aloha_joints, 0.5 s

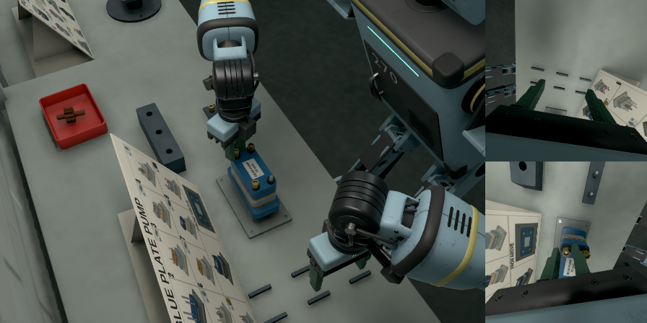R joints 134 14 -110 90 -70 76 138, 497 -32 144, 0 0 -100, -92 -39 0, 24. L joints 120 60 -82 106 97 -102 -42, 473 324 198, 0 0 -100, 100 1 0, 78. Torso joints 430. Base. Camera 775 598 992, -26 -55 -79, -90 44 -1
[2.099, 1.041, -1.431, 1.853, 1.690, -1.782, -0.732, 0.71, 2.336, 0.246, -1.914, 1.579, -1.229, 1.326, 2.404, 0.22, 0.430, 0.000, 0.000, 0.000]

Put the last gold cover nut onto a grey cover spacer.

[2.099, 1.040, -1.432, 1.853, 1.690, -1.782, -0.730, 0.71, 2.364, 0.305, -1.878, 1.617, -1.219, 1.375, 2.238, 0.22, 0.430, 0.000, 0.000, 0.000]
